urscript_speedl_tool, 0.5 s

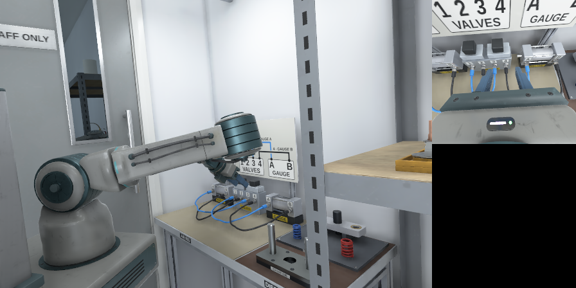R 74 246 1039, 60 67 43, 60 -3 -80, 50. Base. Camera 389, -1 8 100, 100 8 0

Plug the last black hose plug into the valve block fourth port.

halt
